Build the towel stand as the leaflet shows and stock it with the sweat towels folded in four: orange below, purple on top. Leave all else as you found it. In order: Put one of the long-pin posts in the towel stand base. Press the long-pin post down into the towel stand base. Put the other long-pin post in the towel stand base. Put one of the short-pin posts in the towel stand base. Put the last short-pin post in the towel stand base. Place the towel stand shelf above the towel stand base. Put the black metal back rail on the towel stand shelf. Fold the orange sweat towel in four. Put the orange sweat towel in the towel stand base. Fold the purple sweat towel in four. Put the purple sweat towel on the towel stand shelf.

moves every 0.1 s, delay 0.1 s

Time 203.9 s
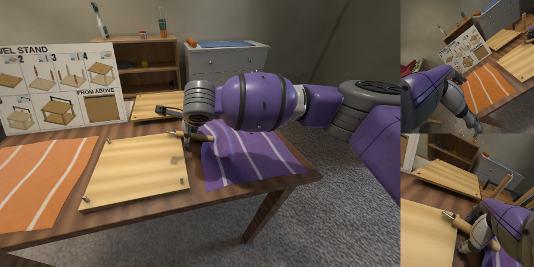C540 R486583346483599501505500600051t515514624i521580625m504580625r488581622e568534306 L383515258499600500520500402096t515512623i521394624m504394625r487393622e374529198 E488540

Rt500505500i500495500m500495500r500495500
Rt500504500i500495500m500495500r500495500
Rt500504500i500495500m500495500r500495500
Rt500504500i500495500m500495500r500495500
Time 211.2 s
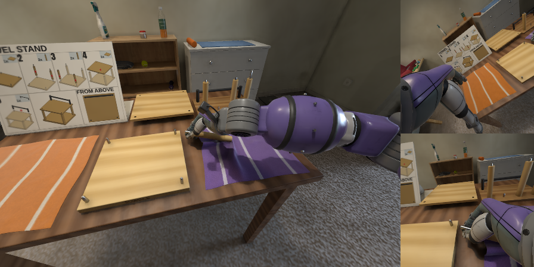C540 R488580345438578504506500600000t514541623i520550625m505550624r488553621e588543295 L383514258499600500520500402096t515512623i521394624m504394625r487393622e374529198 E488540

R499503500499499487500
R499504499499500488500
R499504500500500490500i500492497
R500504500500499491500
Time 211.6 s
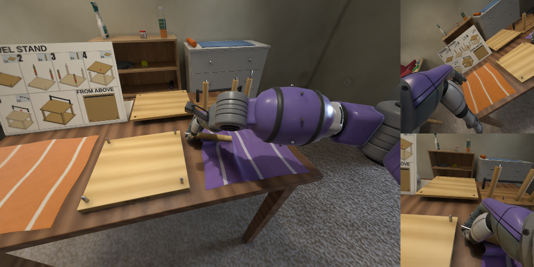C540 R488582345453588502505500600000t514541623i520550625m505550624r488553621e583540299 L383514258499600500520500402096t515512623i521394624m504394625r487393622e374529198 E488540

R500504500499499493500t502508497i500492497m500498499
R500503500499500496500t502510497i499491497
R500503500t502513495i498490496m500497498r500501500
Rt503514494i498488495
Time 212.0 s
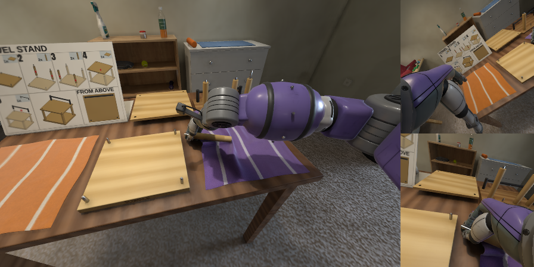C540 R488582345462592502504500600000t514541623i522549625m505549624r488552620e579538301 L383514258499600500520500402096t515512623i521394624m504394625r487393622e374529198 E488540

R500503500500500500500t503516493i498487494m500496498
R500502500t504517493
Rr499502501
Rt505517493i502486494
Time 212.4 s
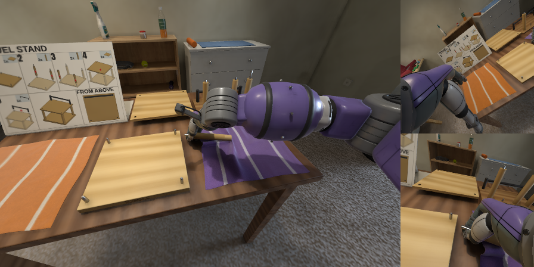C540 R488583345463593502504500600000t512542623i517549625m504549624r488551620e579538301 L383514258499600500520500402096t515512623i521394624m504394625r487393622e374529198 E488540

Rt503512496i503489496m500497499
Rt501503499i500497499m500499500r501500500
Rt499499500i496501500m500501500
Rt499498500i496502500m500502500r500502500
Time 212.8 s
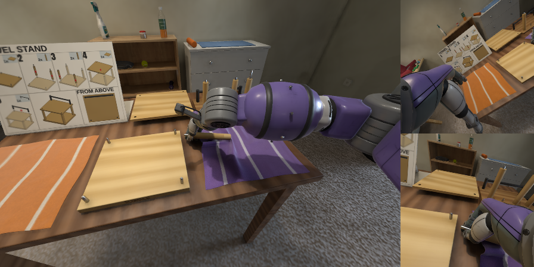C540 R488583345463593502504500600000t513542623i521549625m504549624r488551619e579538301 L383514258500600500520500402096t515512623i521394624m504394625r487393622e374529198 E488540

Rt500498500i498502500m500502500r500503500
Rt500498500i499503500m500503500r500504501
Rt501493500i499510500m500509500r499509502
Rt502487501i501514500m500516501r499518503
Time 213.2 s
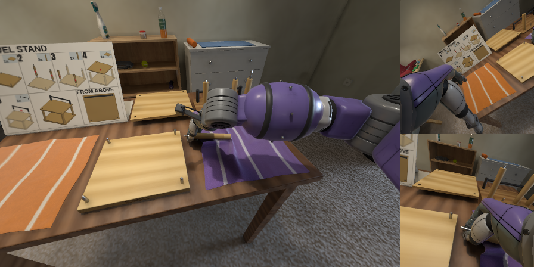C540 R488583345463593502504500600000t512539623i517552625m504551624r489552619e579538301 L383514258500600500520500402096t515512623i521394624m504394625r487393622e374529198 E488540

Rt502482501i502514500m500518501r499526502
Rt502482501i502515500m500511500r500525502
Rt501489500i503511500m500510500r500520501
Rt501496500r499518500
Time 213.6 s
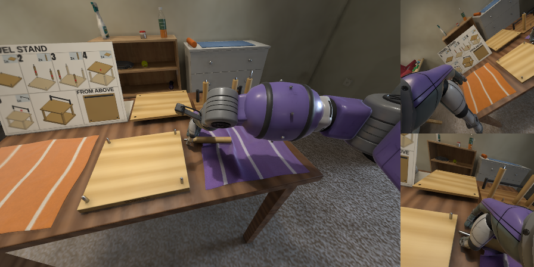C540 R488583345463593502504500600033t514521624i518569625m504570625r488573620e579538301 L383514258499600500520500402096t515512623i521394624m504394625r487393622e374529198 E488540

Rr498515500
Rr498510501
hold
Rr499502502
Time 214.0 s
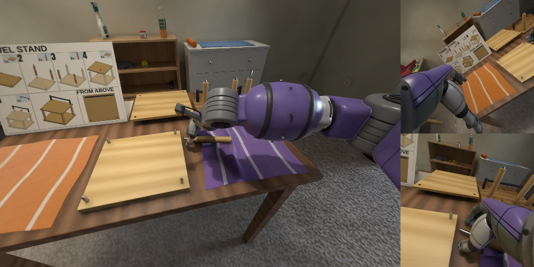C540 R488583345463593502504499600044t515517624i521576625m504576625r488588620e579538301 L383514258499600500520500402096t515512623i521394624m504394625r487393622e374529198 E488540

Rr499500502
Rr499499502
Rr498499501
R500503500r498497501
R501501499498500498500r499495501
R503499499498500495500r499494500
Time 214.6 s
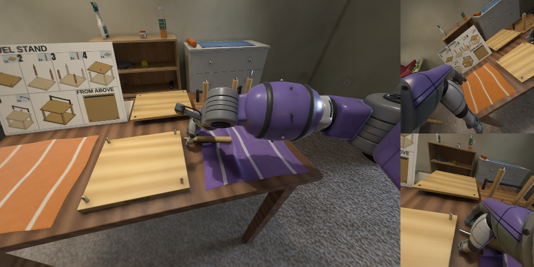C540 R488582345463593503504499600044t515517624i521576625m504576625r487586622e579538301 L383514258499600500520500402096t515512623i521394624m504394625r487393622e374529198 E488540

R504496499499500493500r499493500
R504493500499500492500r500494500
R504494500499500491500r501496500
R505496500500500490500
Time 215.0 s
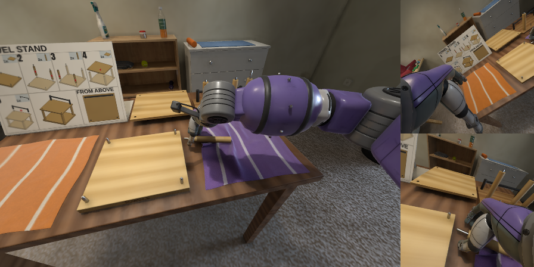C540 R490581344472596501504500600044t515517624i521576625m504576625r486579622e576535302 L383514258499600500520500402096t515512623i521394624m504394625r487393622e374529198 E488540

R505499500500500490500r501499499
R505500500500500490500
R505502500500500490500
R505504499499501491500
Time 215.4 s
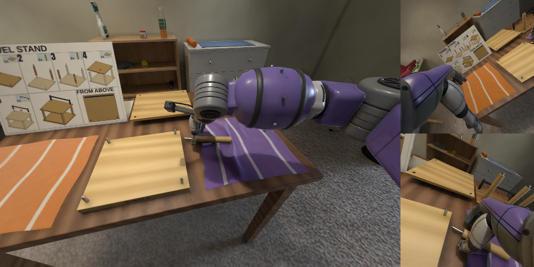C540 R492580344486599501504500600044t515517624i521576625m504576625r488577621e573532304 L383514258499600500520500402096t515512623i521394624m504394625r487393622e374529198 E488540

R505505499499501492500
R503504499500500494500
R503504500500500495500
hold
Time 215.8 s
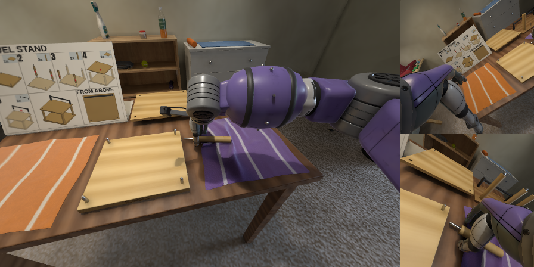C540 R495582344498600500505500600044t515517624i521576625m504576625r488577621e569531305 L383514258499600500520500402096t515512623i521394624m504394625r487393622e374529198 E488540

R501502500500500498500
hold
hold
Ri500499500
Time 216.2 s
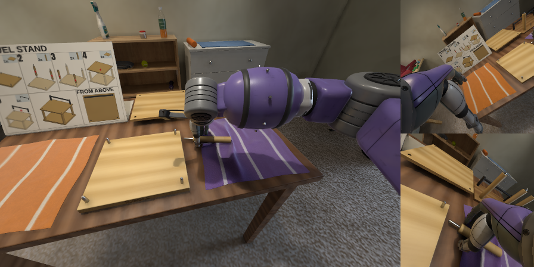C540 R496583344501600500505500600044t515517624i521576625m504576625r488577621e569531306 L383514258499600500520500402096t515512623i521394624m504394625r487393622e374529198 E488540

Rt500505500i500495500m500495500r500495500
hold
Ri500495500m500495500r500495500
Rt500504500i500495500m500495500r500496500
Ri500495500m500495500r500496500
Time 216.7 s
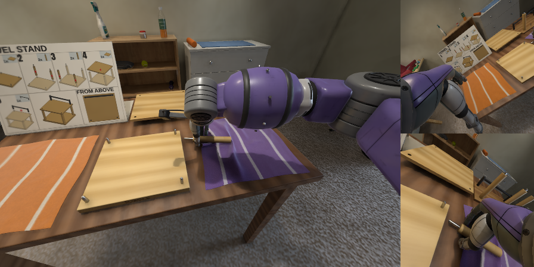C540 R495583344501600500505500600034t515522624i521570625m504570625r488571621e569531305 L383514258499600500520500402096t515512623i521394624m504394625r487393622e374529198 E488540

Rt500504500i500495500m500495500r500496500
Rt500504500i500495500m500495500r500496500
Rt500504500i500495500m500495500r500496500
Rt499504500i500495500m500495500r500496500
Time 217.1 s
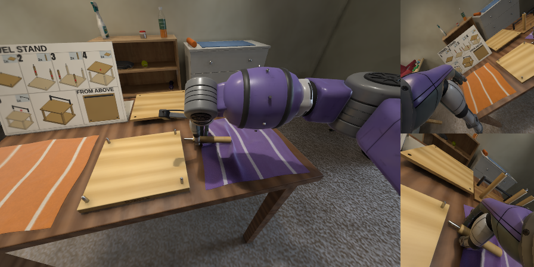C540 R495583344501600500505500600023t516526624i521564625m504564625r488566621e569531305 L383514258499600500520500402096t515512623i521394624m504394625r487393622e374529198 E488540

Rt499504500i500495500m500495500r500496500
Rt500501500i500499500m500499500r500495500
Rt501510497i500495498m500498498r500493500
Rt502518495i500492497m500496498
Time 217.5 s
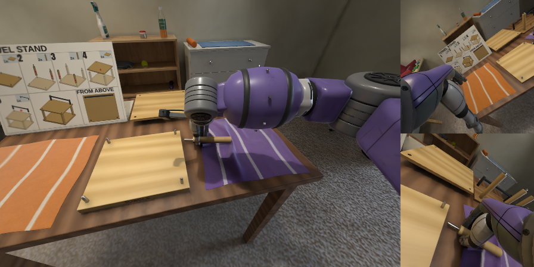C540 R495582344501600500505500600020t515526625i521561626m504561626r488561622e569531306 L383514258499600500520500402096t515512623i521394624m504394625r487393622e374529198 E488540

R500500500t502523493i500489496m500495498r500498499
Ri500488496r500497499
Rt500522493i499487495m501494498
Rr500497499
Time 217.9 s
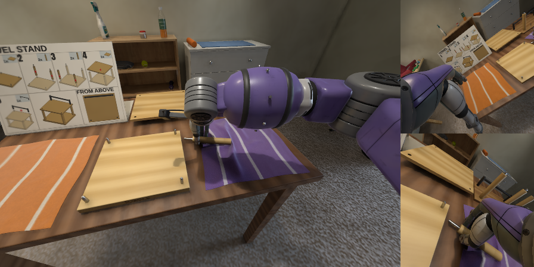C540 R496582344501600500505500600017t516529624i521560626m504561625r487559622e569531306 L383514258499600500520500402096t515512623i521394624m504394625r487393622e374529198 E488540

hold
hold
R500498500500500502500
R501494500500499505500
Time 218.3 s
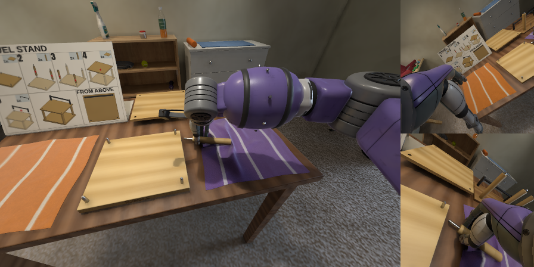C540 R495582344500600500505500600016t516529624i520560625m504560625r487559622e569531306 L383514258499600500520500402096t515512623i521394624m504394625r487393622e374529198 E488540

R502490499500499508500
R503488499500498510500e519497493
R501486498500498512500e520497492
R501485498500498513500
